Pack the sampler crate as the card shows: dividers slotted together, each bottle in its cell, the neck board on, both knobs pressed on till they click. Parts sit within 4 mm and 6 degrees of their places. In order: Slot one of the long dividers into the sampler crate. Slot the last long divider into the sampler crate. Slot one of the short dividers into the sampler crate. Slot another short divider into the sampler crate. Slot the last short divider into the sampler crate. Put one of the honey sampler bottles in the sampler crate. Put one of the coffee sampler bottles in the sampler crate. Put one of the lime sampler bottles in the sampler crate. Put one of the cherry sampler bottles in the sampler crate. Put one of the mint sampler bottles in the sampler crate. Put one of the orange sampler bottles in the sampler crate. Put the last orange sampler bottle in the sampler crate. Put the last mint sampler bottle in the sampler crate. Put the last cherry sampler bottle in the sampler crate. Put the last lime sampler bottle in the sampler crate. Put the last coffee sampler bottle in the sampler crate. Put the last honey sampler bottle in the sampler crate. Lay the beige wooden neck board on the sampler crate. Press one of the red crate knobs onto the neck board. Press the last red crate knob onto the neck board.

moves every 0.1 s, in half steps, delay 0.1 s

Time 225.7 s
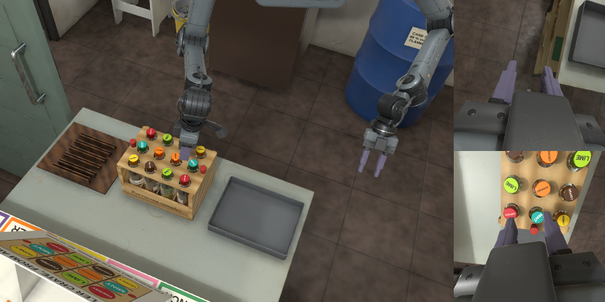C552 R480751446483599500503501600057e487719535 L628764439482582445405501532039e688694539

R400498546501480506500
R400498544499480506500
R400500546499480506500
R400498546499478506500
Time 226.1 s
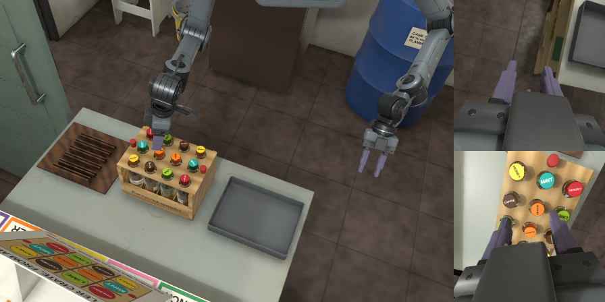C552 R460751455480598497489501599060e489719542 L628764439482582445405501532039e688694539

R400498544501478506500
R400498542501480506500
R400498540499480506500
R400498542498480504500
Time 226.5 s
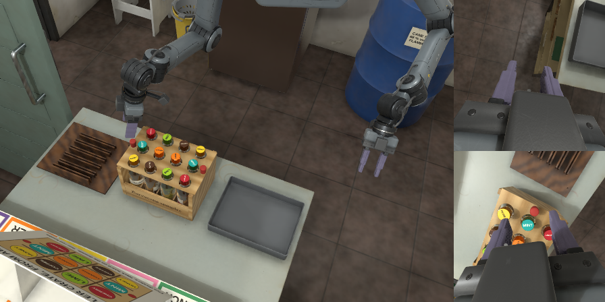C552 R438750465478597493473501596060e497720543 L628764439482582445405501532039e688694539

R400496542500480504500
R404496540501480506500
R417498535499484506500
R436498527498488504500
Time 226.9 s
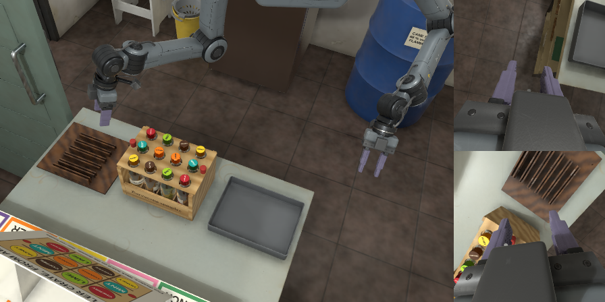C552 R416750475476596489458500591060e500721531 L628764439482581445405501532039e688694539

R465498512500492502500
hold
R500500500
hold
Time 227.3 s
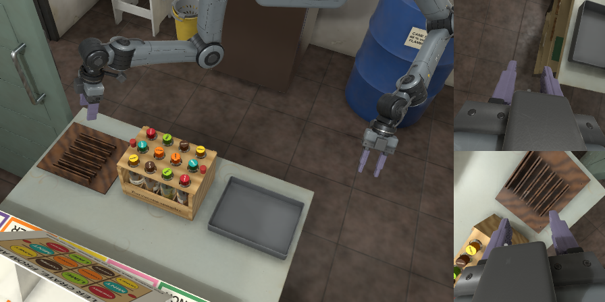C552 R408750479475596487452500588060e498721525 L628764439482582445405501532039e688694539

hold
hold
hold
hold
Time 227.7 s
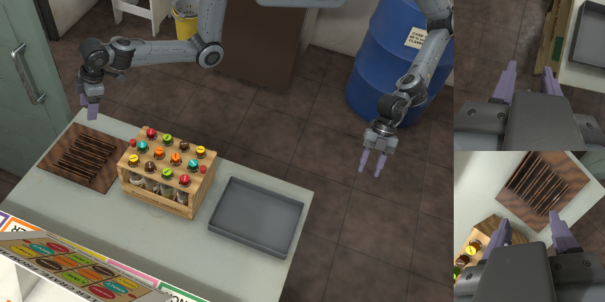C552 R407750479475596487452500588060e498721525 L628764439482582445405501532039e688694539

hold
hold
hold
hold
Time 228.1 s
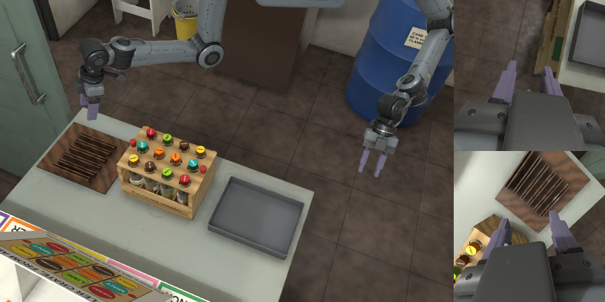C552 R407750479475596487452500588060e498721525 L628764439482582445405501532039e688694539

hold
hold
hold
hold
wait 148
done
